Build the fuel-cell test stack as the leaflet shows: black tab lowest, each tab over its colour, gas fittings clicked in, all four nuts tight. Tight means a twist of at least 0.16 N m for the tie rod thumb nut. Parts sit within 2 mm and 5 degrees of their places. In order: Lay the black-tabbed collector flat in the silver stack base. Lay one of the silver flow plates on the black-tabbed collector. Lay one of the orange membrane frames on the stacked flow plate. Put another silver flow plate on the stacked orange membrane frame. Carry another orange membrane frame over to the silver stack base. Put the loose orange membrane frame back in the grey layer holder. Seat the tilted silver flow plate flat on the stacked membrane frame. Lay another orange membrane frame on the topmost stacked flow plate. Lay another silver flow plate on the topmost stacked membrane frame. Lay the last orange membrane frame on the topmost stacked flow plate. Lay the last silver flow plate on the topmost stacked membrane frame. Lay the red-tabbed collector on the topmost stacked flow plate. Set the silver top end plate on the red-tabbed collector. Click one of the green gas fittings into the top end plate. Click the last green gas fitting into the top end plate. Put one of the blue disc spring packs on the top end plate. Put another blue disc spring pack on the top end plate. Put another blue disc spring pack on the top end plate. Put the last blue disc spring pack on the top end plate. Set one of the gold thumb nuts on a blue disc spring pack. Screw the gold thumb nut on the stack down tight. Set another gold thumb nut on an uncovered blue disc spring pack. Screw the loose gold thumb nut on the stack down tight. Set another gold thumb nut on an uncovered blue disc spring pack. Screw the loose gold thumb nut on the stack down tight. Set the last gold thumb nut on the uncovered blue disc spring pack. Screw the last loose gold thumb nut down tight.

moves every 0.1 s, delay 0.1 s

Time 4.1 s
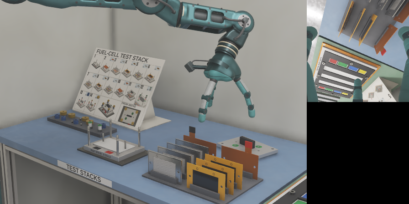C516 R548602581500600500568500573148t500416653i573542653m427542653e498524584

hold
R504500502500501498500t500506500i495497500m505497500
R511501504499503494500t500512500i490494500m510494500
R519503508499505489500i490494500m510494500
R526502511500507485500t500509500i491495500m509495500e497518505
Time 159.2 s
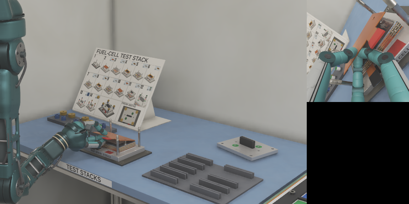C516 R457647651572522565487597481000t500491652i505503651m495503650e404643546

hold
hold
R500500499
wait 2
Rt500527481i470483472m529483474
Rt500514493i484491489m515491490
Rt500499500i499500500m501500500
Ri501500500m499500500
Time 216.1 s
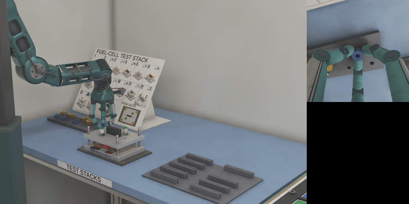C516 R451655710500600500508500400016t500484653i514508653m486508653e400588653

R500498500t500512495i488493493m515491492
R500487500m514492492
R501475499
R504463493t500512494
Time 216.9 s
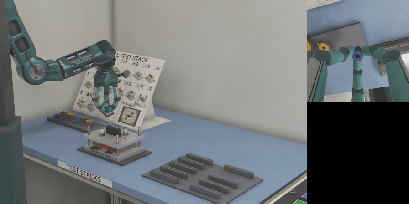C516 R457635701500600501508501400014t500484652i513508652m487507652e401588651

R528494457i483490489m518489488
R528498456m518488489
R528499455
R528500455
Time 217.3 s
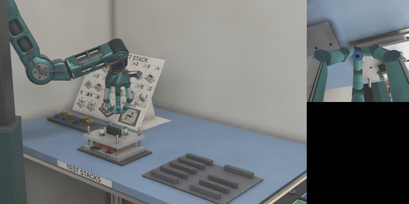C516 R470633682500600501508501400014t500484652i513508652m488507652e408587646

R529500456i484490490m518488489
R528500456i484490490m518488489
R527500458i484490490m518488489
R522502466i484490490m518488489
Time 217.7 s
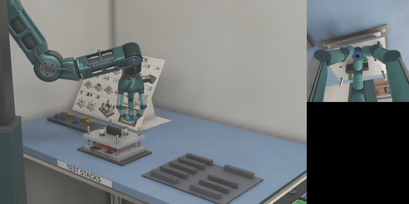C516 R484633660500600501508501400014t500484652i513508652m488507652e420581638

R515504476i484490490m518488489
R507503488i484490490m518488489
Ri484490490m517488488
Ri484490490m517488488
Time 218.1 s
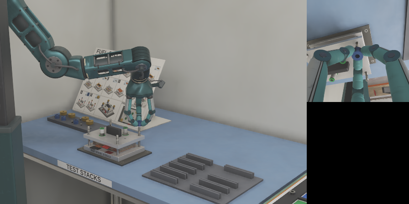C516 R488634654500600501508501400014t500484652i513508652m488507652e424579635

Ri484490490m517488488
Ri484490490m517488489
R500502499501500501500i484490490m517487489
R500505499502500502500i484490490m517487489
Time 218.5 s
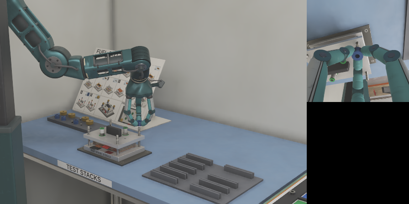C516 R488634654499600501508501400014t500484652i513508652m488507652e424579635

R500507500502500501500i484490490m517487489
R500508500i484490490m517487489
R499511500i484489490m517487489
R499513500i485489490m517487489
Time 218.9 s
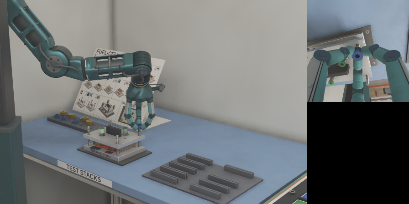C516 R488637654498600502508503400014t500484652i513508652m488507652e425578635

R500514500i485489490m517487489
R500512500i485489490m517487489
R500507500i485489490m517487489
Ri485489490m517487489
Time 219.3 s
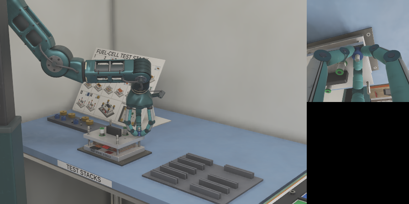C516 R488643654498600502508503400014t500484652i513508652m488507652e425578635

Ri485489490m516486489
Ri485489490m516486489
R500501500t500512494i488492493m513489492
Rt500504498i496497498m504496498
Rt500499500i501500500m499500500
Rt500499500m499501500
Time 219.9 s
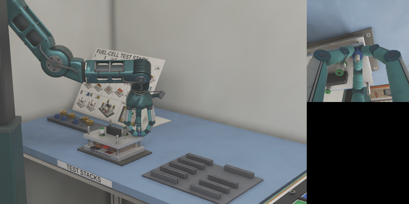C516 R488643654498600502508503400015t500483653i514508652m487507652e425578635

Rt500499500i501501500m498501500
Rt500498500i502501500m498501500
Rt500495500i505503500m494504500
Rt500494499i506504500m493504500
Rm492504500
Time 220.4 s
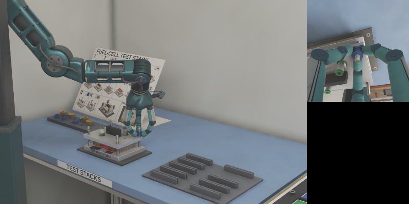C516 R488643654498600502508503400022t500480653i517510652m484509652e425578635

Rt500496500i502501501m494504501
R500499500t500500501
R500493500t500501500
R500488500t500502500
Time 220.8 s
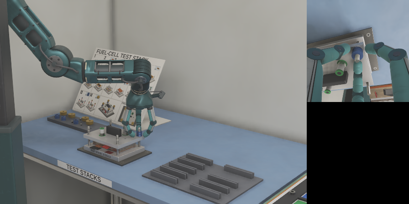C516 R488642654498600502508503400033t500476653i520512653m478513652e425578635

R500485500m502499500
R499484501t500499500m502499500
R495484506t500499500
R489485512
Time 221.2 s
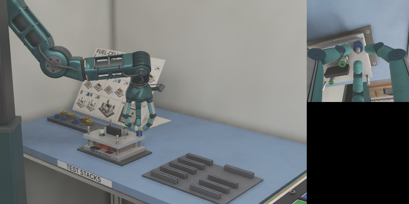C516 R488636654498600503508503400031t500476652i520512653m479512653e424578635

R478490524
R467496535
R462499540
R462500541
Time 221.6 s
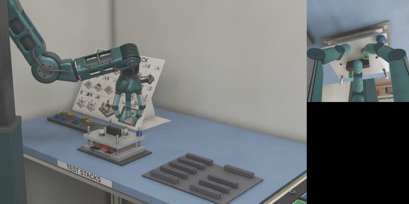C516 R476633666498600502508502400031t500476652i520512653m479512653e416584638

R463501541500500500500
R463501540
R463500540500500500500
R464500540
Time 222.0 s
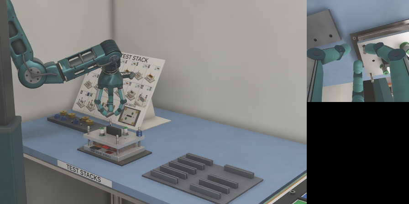C516 R459633684499600502508502400031t500476652i520512653m479512653e402589643

R463500540500500500500
R463500540
R463500540500500500500
R463501540
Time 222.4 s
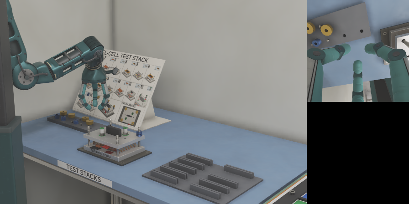C516 R443633701499600501508501400031t500476652i520512653m479512653e393591646

R464502540500500500500
R465505538
R471519531
R479534523
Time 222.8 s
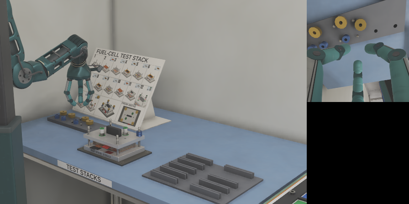C516 R427635718500600500508500400031t500476652i520512653m479512653e388592650

R488536512500500500500
R496529503
R500516499
R501505499
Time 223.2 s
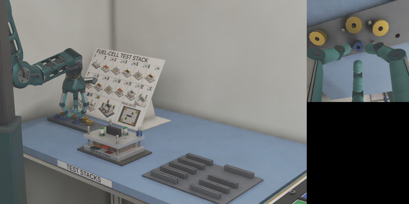C516 R422649722500600499508499400031t500476652i520512653m479512653e386592651

hold
hold
R500505500500495499500i499499499m501499500
R500511500500491499500t500501500i500500499
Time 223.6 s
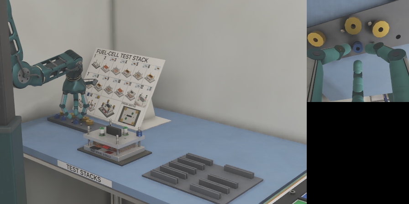C516 R422649722500600500509500400031t500476652i520512653m479512653e386592651

R501514500501493500500
R501514500i501500500
R501508500
hold
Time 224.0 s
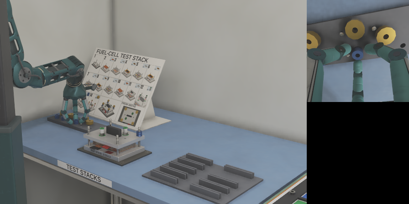C516 R422655722500600500517500402030t500477652i520512652m480511652e387592651

R500500500
Rt500503500i498499500m502499500
Rt500505500i496498500m504497500
hold
Rt500505500i496498500m504497500
Rt500505500i496498500m504497500
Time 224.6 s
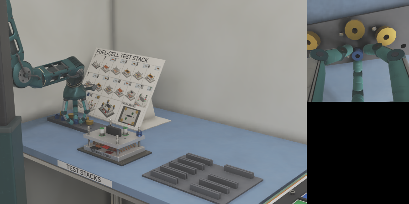C516 R422655722500600500517500401023t500481652i517510652m483510653e387592651

Rt500505500i496498500m504497500
Rt500500499i496498500m501500500
Rt500504498i496497498m505497497
Rt500510495i489493493m512493493
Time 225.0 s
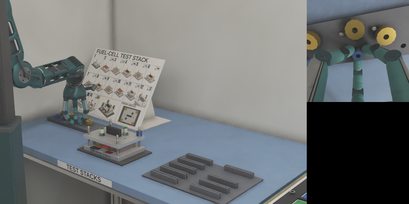C516 R422655722500600500517500401017t500484653i515509653m485508653e387592651

Rt500515493i483490489m519489489
R500498500t500515493i482490489m519489489
R500489500
R501478499t500515492m517490489
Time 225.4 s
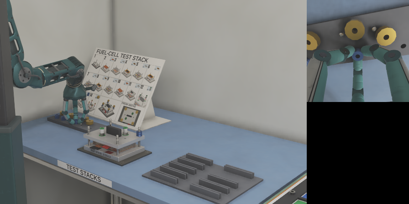C516 R422655722500600500517500401014t500485652i513508652m487507652e387592651

R504466495
R509460489i484490490
R516464480
R523472472
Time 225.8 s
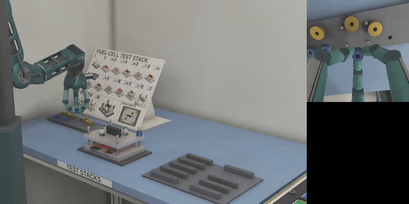C516 R424641720501600501517501402014t500485652i513508652m487507652e387592650

R527483466
R530492463
R531497462
R531499463499500500500
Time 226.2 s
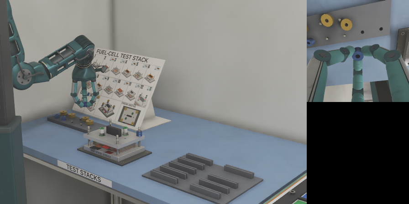C516 R436633706500600501517501401014t500485652i513508652m487507652e390592647

R531500463
R531500463
R530500463
R529501464
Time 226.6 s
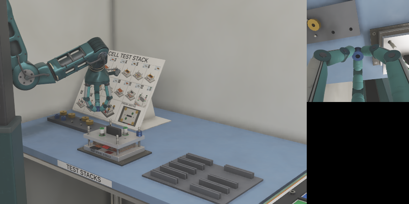C516 R452633688500600501517501401014t500485652i513508652m487507652e397591644

R523502472
R516504481
R508503491i484489490m516489490
Ri484489490m516489490
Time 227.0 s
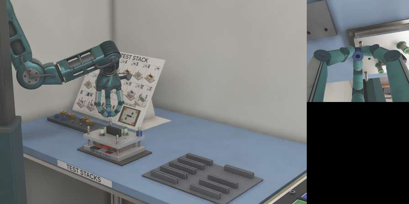C516 R461634677500600501517501402014t500485652i513508652m487507652e402589642

Ri484489490m516489490
Ri484489490m516489490
Ri484489490m516489490
R500502500501500500500i484489490m516489490
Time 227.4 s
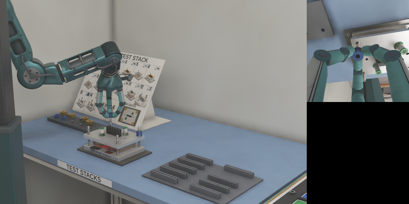C516 R461634677500600500517500401014t500485652i513508652m487507652e402589642

R499505500i484489490m516489490
R499507500501500499500i484489490m516489490
R499508500i484489490m516489490
R499511500i484489490m516489490
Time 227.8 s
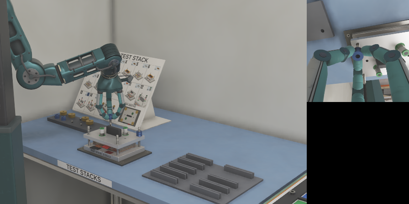C516 R461636677501600502517501402014t500485652i513508652m487507652e401590641

R500513499i484489490m516489490
R500514499i484489490m516488490
R500513500i484489490m516488490
R500508500i484489490m516488490
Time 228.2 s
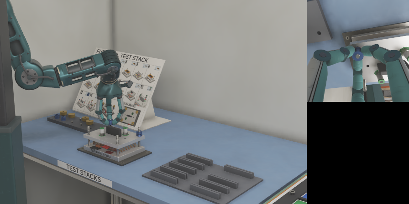C516 R461641677501600502517501402014t500485652i513508652m487507652e400590641

Ri484489490m516488490
Ri484489490m516488490
Ri484489490m516488490
Rt500511495i488491493m512491493
Rt500504498i496497498m504497498
Rt500499500i501500500m499500500
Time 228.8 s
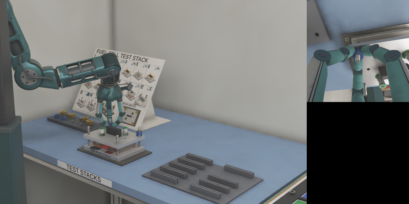C516 R461643677501600502517501402014t500485652i513508652m487507652e400590641

Rt500499500i501501500m499501500
Rt500498500i501501500m498501500
Rt500498500i502501500m498501500
Rt500495500i504502500m495503500
Rt500495500i504502500m494503500
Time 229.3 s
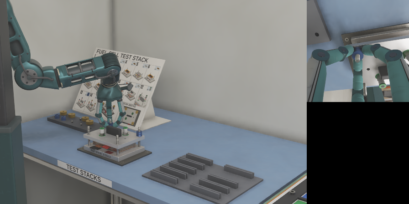C516 R461643677501600502517501402019t500482652i516509652m485508652e400590641

Rm494504501
Rt500499500i502501500m495503501
R500499500
R500494500
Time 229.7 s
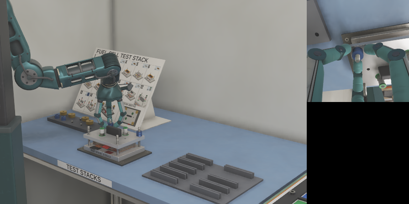C516 R461643677501600502517501402028t500477652i519511652m481511652e400590641

R500489500
R500485501m501499500
R499484501t500499500i501501500
R497484504
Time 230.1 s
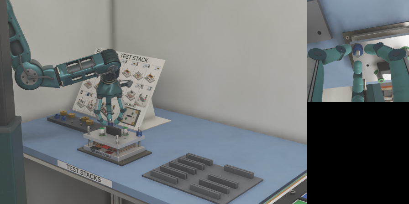C516 R461638677501600502517501402030t500477652i520511652m478512653e401590641

R492485510
R480490522500502501500
R470496533500503501500
R465499538500504500500
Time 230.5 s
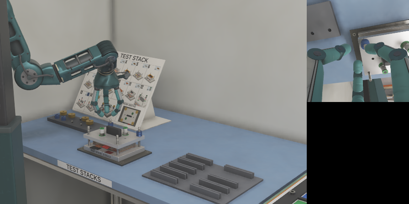C516 R457633682501600502516501401031t500477652i521512652m479512652e398590642

R464500539500504500500
R464500539500505500500
R465500539500506500500
R466500539500506500500
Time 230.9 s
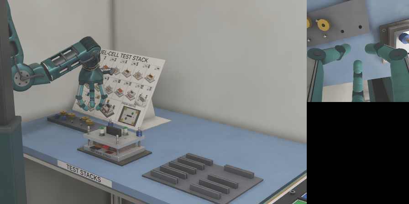C516 R439633701501600500508500400031t500477652i521512652m479512652e388592645

R465500539501505501500
R464500539501505501500
R464500539500505500500
R465502539500505500500
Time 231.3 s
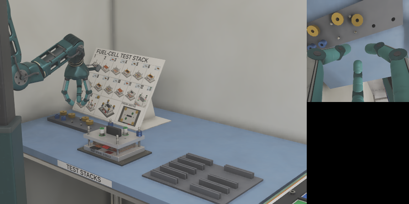C516 R423633717500600500500500400031t500477652i521512652m479512652e385592649

R467507537501505500500
R473521530501505501500
R481534521500504501500
R490534510
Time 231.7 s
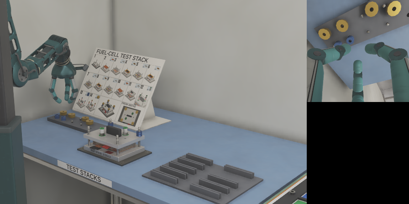C516 R409639732500600499492499400031t500477652i521512652m479512652e383591655

R497527503
R500516499
hold
hold
